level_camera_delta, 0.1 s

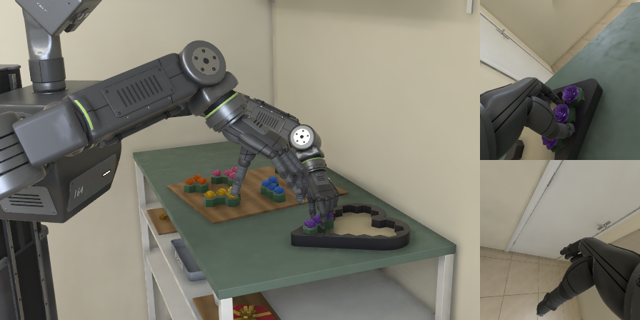R 30 294 838, 0 100 0, 97 0 -24, 81, tips 13 -10 103, 18 89 104, 3 89 105, -11 90 102, -24 88 86. L 167 561 1366, 0 100 0, -33 0 94, 22, tips 12 -15 105, 12 -63 105, 5 -38 53, -9 -36 47, -18 -35 43. Base. Camera 603, -1 28 96, 100 4 0

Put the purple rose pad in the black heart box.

R500500500500500500500 L500500500500500500508t500505500i500495500m500501505r500500503l500500502 B500500500
